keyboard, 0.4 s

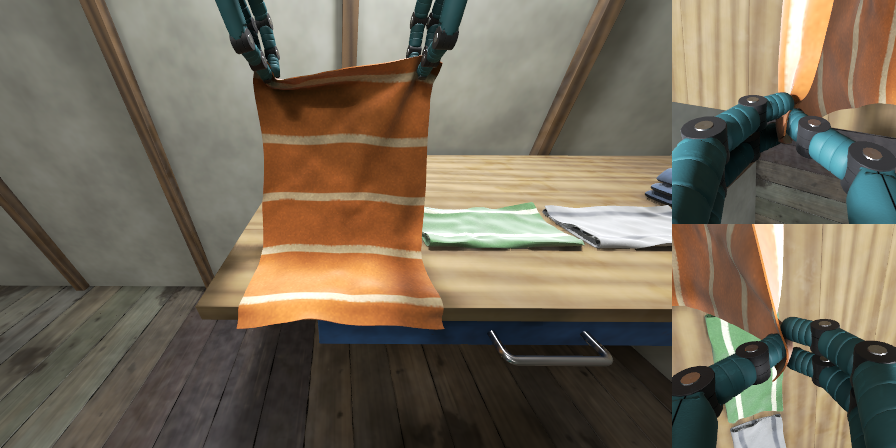R 119 -22 372, -5 93 35, 0 -35 94, 0, tips 0 -5 143, 12 6 145, -12 8 145. L -99 -20 376, 21 91 35, 0 36 -93, 0, tips 0 6 146, 12 -2 147, -12 -6 147. Base. Head 0 32. Camera 1067, 0 53 85, 100 0 0

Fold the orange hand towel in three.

R> f33 w29 i3 L> d1 f32 w27 i3
